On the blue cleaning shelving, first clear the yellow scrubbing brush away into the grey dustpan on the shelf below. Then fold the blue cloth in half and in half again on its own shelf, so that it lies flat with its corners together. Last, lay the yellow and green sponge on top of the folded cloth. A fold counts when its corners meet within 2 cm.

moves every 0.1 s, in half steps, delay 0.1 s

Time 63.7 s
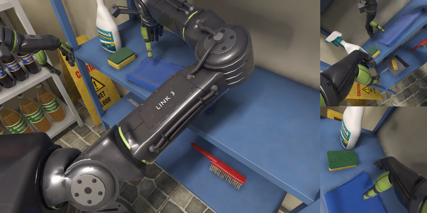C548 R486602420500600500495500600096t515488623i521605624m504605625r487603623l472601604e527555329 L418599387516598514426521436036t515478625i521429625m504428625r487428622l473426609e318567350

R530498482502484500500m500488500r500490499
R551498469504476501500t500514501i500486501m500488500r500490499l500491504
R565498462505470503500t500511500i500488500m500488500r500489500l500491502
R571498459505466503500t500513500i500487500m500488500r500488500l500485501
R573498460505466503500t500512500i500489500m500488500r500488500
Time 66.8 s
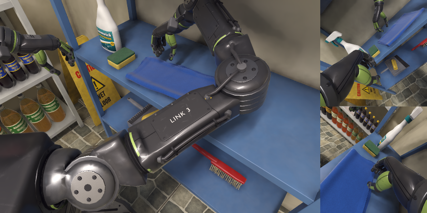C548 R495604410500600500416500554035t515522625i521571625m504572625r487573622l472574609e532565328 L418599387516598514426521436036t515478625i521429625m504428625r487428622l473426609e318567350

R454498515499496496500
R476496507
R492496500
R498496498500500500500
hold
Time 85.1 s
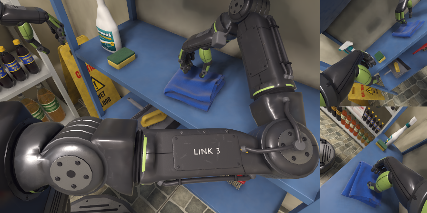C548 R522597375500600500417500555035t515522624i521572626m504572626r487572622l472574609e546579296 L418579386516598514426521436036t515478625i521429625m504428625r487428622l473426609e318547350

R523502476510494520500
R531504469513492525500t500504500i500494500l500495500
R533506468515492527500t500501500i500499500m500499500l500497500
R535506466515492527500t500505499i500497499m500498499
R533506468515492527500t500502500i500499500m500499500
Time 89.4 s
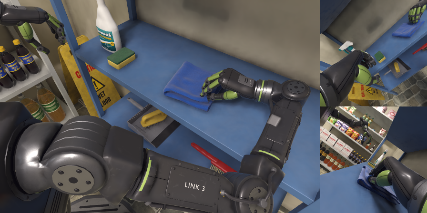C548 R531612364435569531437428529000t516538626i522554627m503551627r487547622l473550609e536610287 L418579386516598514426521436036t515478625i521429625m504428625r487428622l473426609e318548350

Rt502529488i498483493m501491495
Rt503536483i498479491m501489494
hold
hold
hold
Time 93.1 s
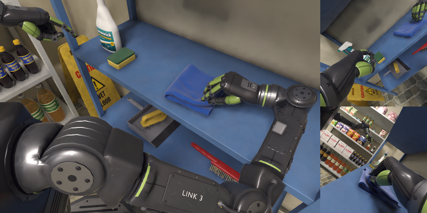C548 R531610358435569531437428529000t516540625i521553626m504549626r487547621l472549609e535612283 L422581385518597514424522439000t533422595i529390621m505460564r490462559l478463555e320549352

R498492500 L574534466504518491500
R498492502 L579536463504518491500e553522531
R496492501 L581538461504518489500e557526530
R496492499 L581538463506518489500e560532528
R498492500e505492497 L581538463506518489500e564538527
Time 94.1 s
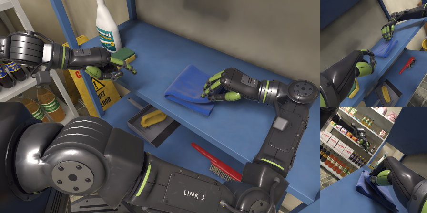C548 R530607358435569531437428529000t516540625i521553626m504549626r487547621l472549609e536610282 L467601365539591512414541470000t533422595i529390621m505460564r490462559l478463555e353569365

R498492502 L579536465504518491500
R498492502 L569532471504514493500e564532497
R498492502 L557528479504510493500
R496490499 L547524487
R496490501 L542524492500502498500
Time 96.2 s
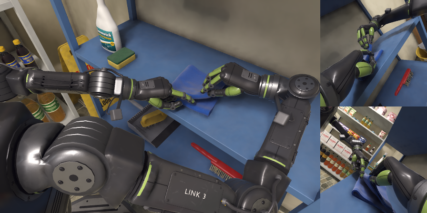C548 R530603359435569531437428529000t516540625i521553626m504549626r487547621l472549609e536609283 L505621359547588509414548484000t533422595i529390621m505460564r490462559l478463555e385590358

hold
L498502500
hold
hold
hold
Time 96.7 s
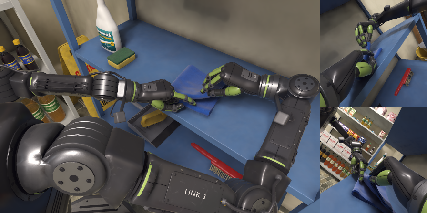C548 R530603359435569531437428529000t516540625i521553626m504549626r487547621l472549609e536609283 L506624359547588509414548484000t533422595i529390621m505460564r490462559l478463555e386591357

L498500500
L498504500
L498506502
L498504502e503514495
L498504500e504520493
L498506500e504518493
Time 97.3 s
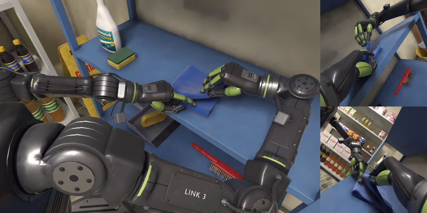C548 R530603359435569531437428529000t516540625i521553626m504549626r487547621l472549609e536609283 L506625359547588509414548484000t533422595i529390621m505460564r490462559l478463555e386593357

L498506500
L498504500
L498502500
hold
hold
L498502500
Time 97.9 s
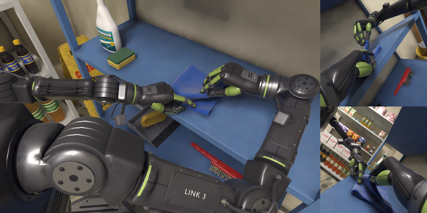C548 R530603359435569531437428529000t516540625i521553626m504549626r487547621l472549609e536609283 L506627359547588509414548484000t533422595i529390621m505460564r490462559l478463555e386596356

hold
R497498495 L498502500
R494500489 Li499502501
R493500486
R492500488
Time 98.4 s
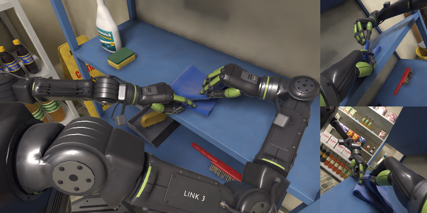C548 R529603357435569531437428529000t516540625i521553626m504549626r487547621l472549609e535611282 L506627359547588509414548484000t532422594i528389621m505460564r490462559l478463555e386596356

R492500488
R494500489
Lt500499500i500503501
hold
hold
R497504495 Lr500499499
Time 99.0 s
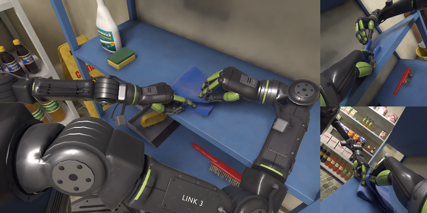C548 R528604355435569531437428529000t516540625i521553626m504549626r487547621l472549609e534612280 L506627359547588509414548484000t533421594i529389621m505460564r490462559l478463555e386596356

R496510491 Lt500501500i500503502
R498514489
R498514491
R498514491
R498512491 Lr500501500
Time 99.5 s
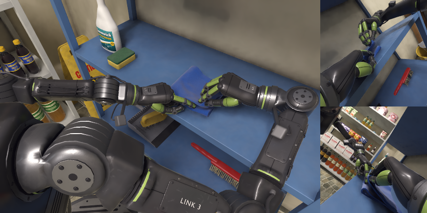C548 R528608353435569531437428529000t516540625i521553626m504549626r487547622l472549609e533614278 L506627359548587509414548484000t532422594i529390622m505460564r490462558l478463555e386596356

R499508494 Li500503500
hold
R498498500
Li500503501
Rt503534484r500501500
Rt502524490i499487495m501497497r500505501l499505500
Rt500504496i500501498m500509500r500509500l499511501
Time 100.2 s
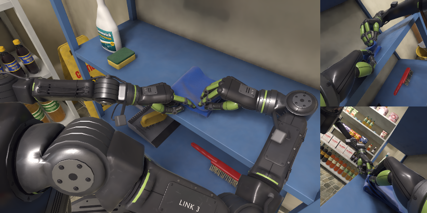C548 R528609352435569531437428529000t516540625i521553626m504549626r487547621l472549609e532615277 L506627359547588509414548484000t532422594i529390621m505460564r490462558l478463555e386596356

Rt499490499i500509500m500514500r500520502l499519501
Rt499487499i500512499m500514500r500514500l500514500
Rt500486500i500512499m500512499r500510499l501507499 Lt500499500
Rt500494500i500506499m500505499l501503499
Rt500499500i500501500m500501500
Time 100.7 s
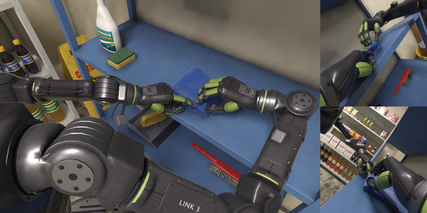C548 R528609352435569531437428529021t515529624i521565626m504564625r487565622l472566610e532615277 L506627359547588509414548484000t532422594i529390621m505460564r490462558l478463555e386596356

hold
Lt500501500i500504501
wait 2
R514496493
R529494486498500498500e511482498 Li499503502
R535484491496504491500e516470499
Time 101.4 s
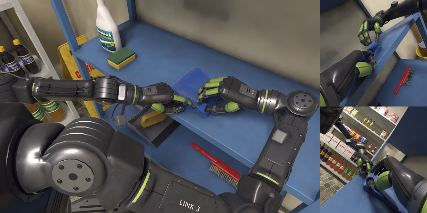C548 R530609351435569531437428529023t515528624i521566625m504565625r487566621l472568609e533613277 L506627359548588509414548484000t532422594i529390621m505460564r490462558l478463555e386596356

R532470502493508486500
R522460521488512479500
R515458538485516474500
R511468555485516474500 Li500503501
R509484569486516477500
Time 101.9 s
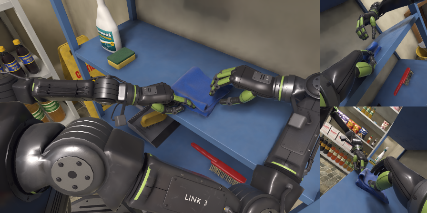C548 R537601354448580529431441541023t515528624i521566625m504565625r487566621l472568609e538605279 L506627359548587509414549484000t532422594i529390622m505460564r490462558l478463555e386596356

R507494575487516481500e522450531
R507500577487518483500e520448531
R507504579487518483500e518446534
R507504579489516484500 Li500503500
R507504577489516484500
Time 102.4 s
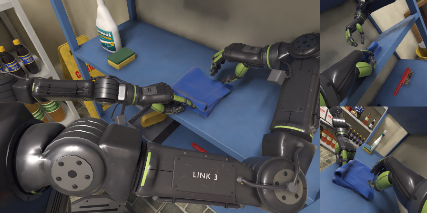C548 R541600376470592523430462560023t515528624i521566625m504565625r487566621l472568609e545587291 L506627359548587509414549484000t532422594i529390622m505460564r490462558l478463555e386596356

R505504575489516484500
R503504564491514486500 Li499503501
R502502549494512491500
R503500527
R500498508500502498500
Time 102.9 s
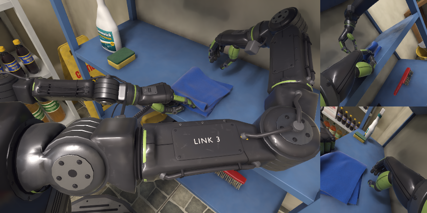C548 R543602393483597517434476571023t515528624i521566625m504565625r487566621l472568609e546573300 L506627359548588509414548484000t532422594i529390621m505460564r490462558l478463555e386596356

Lt500500501
hold
hold
Li500502502
R493502486504500503500t500494500i500506500m500506500r500506500l500506500
R484506468509502508500
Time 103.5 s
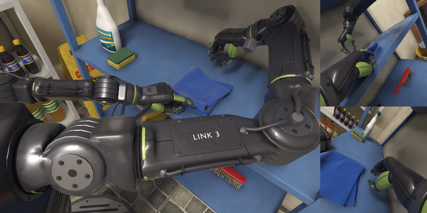C548 R543602393484597518434476571023t515528624i521566625m504566625r487566621l472568609e546575299 L506627359548588509414548484000t533422595i529390621m505460564r490462558l478463555e386596356

R480510455514504513500
R479512451516504513500m500502500e489582445 Li499503501
R482516460512504511500
R487520473507502507500 Lt500500499
R493520486503500505500 Li500504501
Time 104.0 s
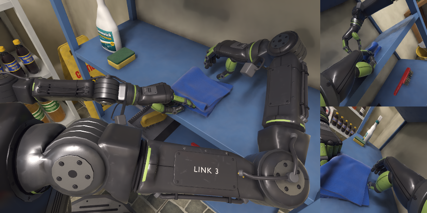C548 R539605383475592529439462570035t515522624i521572626m504571625r487572621l472574609e544592288 L506627359548587509414548484000t533422595i528390622m505460564r490462558l478463555e386596356

R495522493502500502500
R495518497
Li500504501
hold
hold
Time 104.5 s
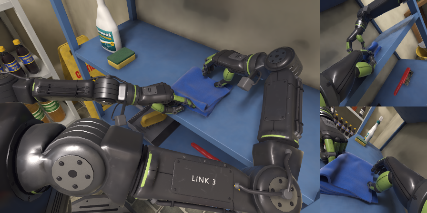C548 R538610381473591531440459569035t515522624i521572626m504572625r487572621l472574609e542597285 L506627359548587509414548484000t532422594i529390621m505460564r490462558l478463555e386596356

R498500500
R498502500 L498502500
R498504500
R500504500 L498502500t500500501
hold
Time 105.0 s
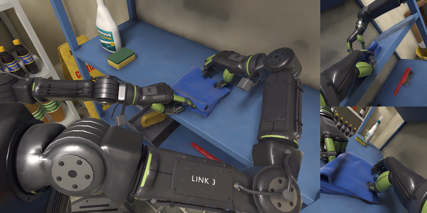C548 R538611381473591531440459569035t515522624i521572626m504572625r487572621l472574609e542597285 L506627359548587509414549484000t532422594i529390621m505460564r490462558l478463555e386597356

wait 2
R498500500
hold
R499500504t501499501
R500500508 L498502500
R500498510 Lt500501501
R500498508
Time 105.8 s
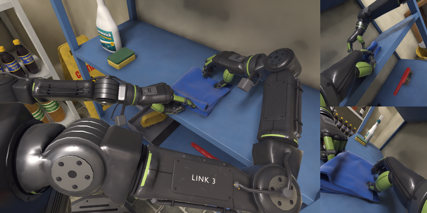C548 R538612382473591531440459569035t516522625i521572626m504572625r487572621l472574609e542596286 L506627359548587509414549484000t532422594i529390621m505460564r490462558l478463555e386597356

R502500509t499499500
R502500511
R502498511t498499500 Lt501501501
R502498509
Rt497499500
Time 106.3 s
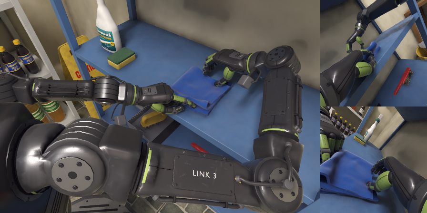C548 R539612385473591531440459569035t517522625i521572626m504572625r487572621l472574609e543595288 L506627359548587509414549484000t533422594i529390621m505460564r490462558l478463555e386597356

hold
Rt497499499 Lt500502501
Li500505502
R498500502
R499500504t498499500
R501498506
R502498509
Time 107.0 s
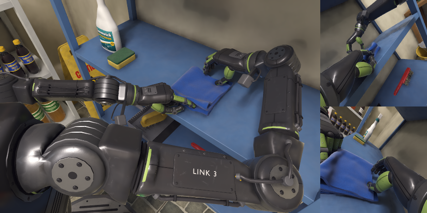C548 R540612386473591531441459569035t515521624i521572626m504572625r487572621l472574609e543594289 L506627359548587509414549484000t533422594i529390621m505460564r490462558l478463555e386597356

R502498509 Lt499501502
R502498509
R502500509
hold
R500498502
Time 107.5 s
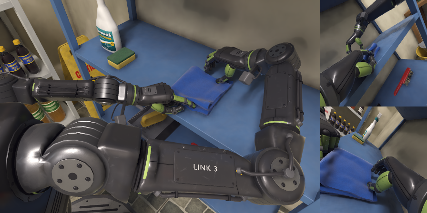C548 R541612388473591531440459569035t515521624i521572626m504572625r487572621l472574609e544592290 L506627359548587509414549484000t532422595i529390621m505460564r490462558l478463555e386597356

Lt500501501
hold
Rt498500501
R500486502
R501472506496498497500
R504464513491496492500
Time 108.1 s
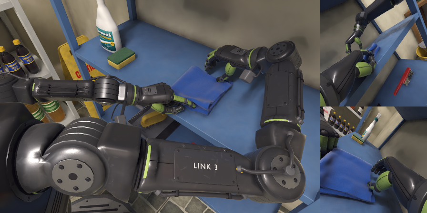C548 R541610388474592531440460569035t514522625i521572626m504572625r487572621l472574609e544591291 L506627359548587509414549484000t532422595i529390621m505460564r490462558l478463555e386597356

R506462520486496487500t501500500
R508466522485496485500t502500499
R506474520486496487500
R504486513491498492500
R501494504
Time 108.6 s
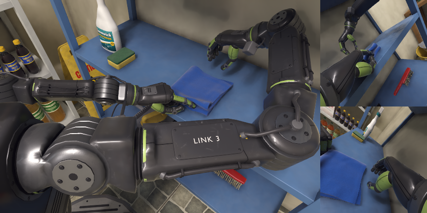C548 R543602393483597518434476571035t515522624i521572626m504572625r487572621l472574609e546573300 L506627359548587509414549484000t533422595i529390621m505460564r490462558l478463555e386597356

hold
Li499505501
R498496500 Lt500500501
R515496495510498500500
R539496488522496502500 Li500504501
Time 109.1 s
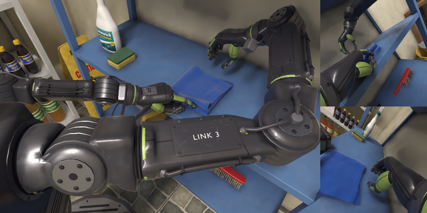C548 R544602393484597519434475571035t515521624i521572626m504572625r487572621l472574609e546573300 L506627359548587509414549484000t533422595i528391621m505460564r490462558l478463555e386597356

R555496482527496506500
R559498481529494506500
R558502485532496504500e499506494
R554506486532498504500 Lt500501500i500503502
R549510489531500506500
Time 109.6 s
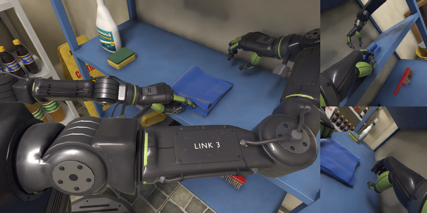C548 R561602390478586546433452557035t515521624i521572626m504572625r487572621l472574609e546579298 L506627359548587509414549484000t533422595i529391621m505460564r490462558l478463555e386596356

R545514491531500508500e499498516
R538514493525502505500e498502520
R527510497522504504500e497508516
R519510496518502504500 Lt501501501
R517512495516502503500
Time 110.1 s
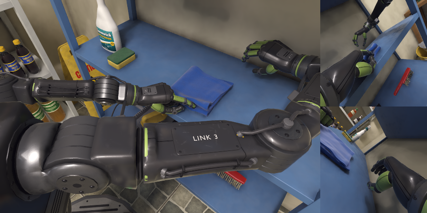C548 R572605389475571566437436545035t515521624i521572626m504572625r487572621l472574609e545581302 L506627359548587509414549484000t533422594i529390622m505460564r490462558l478463555e385597356

R515510499516502503500
R516510499516502503500
R514508501514500503500 Lt500501501i500504501
R504504501508500502500
R496498501
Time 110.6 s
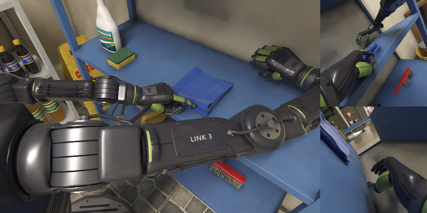C548 R577608389473561575440429536035t515521624i521572626m504572625r487572621l472574609e542588313 L506627359548587509414549484000t533422594i529390621m505460564r490462558l478463555e385597356

hold
Lt499501501
hold
hold
R491496496498500500500 Lt500501502
R482494496494500499500
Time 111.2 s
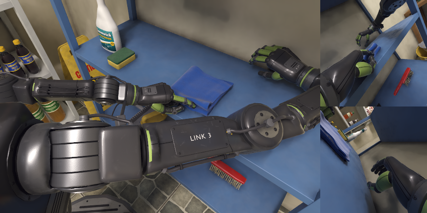C548 R576608389474562574439430537035t515521624i521572626m504572625r487572621l472574609e542588311 L506627359548587509414549484000t533422594i529390621m505460564r490462558l478463555e385597356

R476490495492500500500e508504453
R475488495492500500500e506502458
R476490497492500500500
R474490497492500500500
R468486498489500502500e502500468
